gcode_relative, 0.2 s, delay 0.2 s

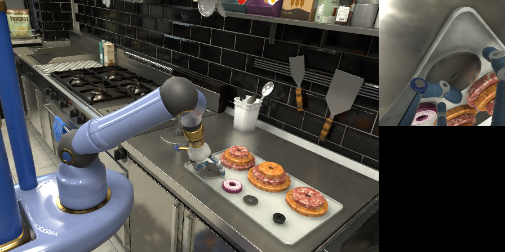R 528 -33 23, 34 1 -94, 94 3 34, 100, tips 0 22 114, 66 38 147, -66 38 147. Base. Camera -184 -760 673, 59 69 -41, 78 -63 6

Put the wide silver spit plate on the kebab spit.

G91 G1 X0.1 Y-0.4 Z-3.1 A0.0 B0.0 C0.0 S100.0
